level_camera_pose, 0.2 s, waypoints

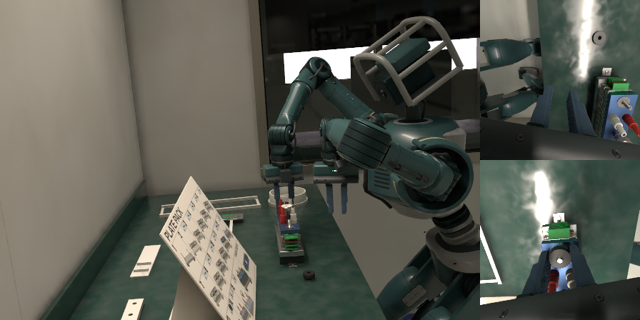R 96 471 1488, -1 100 0, 99 1 14, 28. L 218 429 1282, 0 100 0, -97 0 25, 22. Base. Camera 1365, -2 21 98, 100 8 0
R524618622499600500599501514028 L554607570500600500403500525022 B500500500

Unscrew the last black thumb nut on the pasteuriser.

R524618622500600500597500524000 L555607570
